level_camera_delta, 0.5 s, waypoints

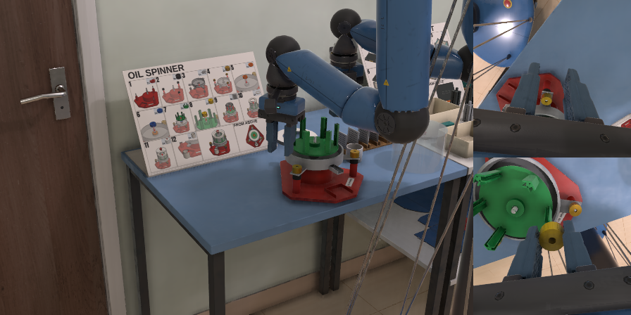R 265 548 1490, 0 100 1, 95 -1 30, 28. L 98 566 1290, 0 100 0, -86 0 51, 32. Base. Camera 749, 0 42 91, 100 1 0

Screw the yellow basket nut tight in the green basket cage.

R443531497499418500472 L500500500 B500500500
